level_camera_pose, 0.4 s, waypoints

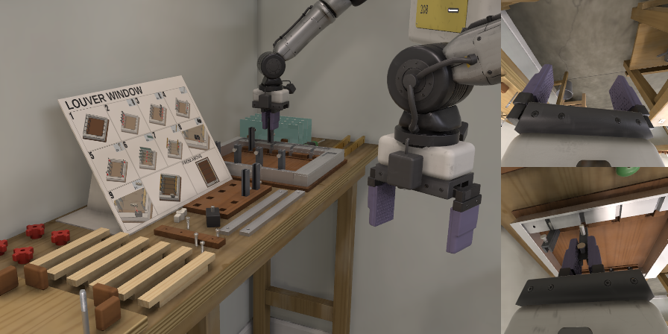R 58 353 1643, 0 100 0, 89 0 -46, 14. L 197 255 624, 0 100 0, 66 0 -75, 94. Base. Camera 453, 0 28 96, 100 0 0
R514588661500600500589500454014 L549564406500600500566500425094 B500500500

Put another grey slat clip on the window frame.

R515590661500600500589500454009
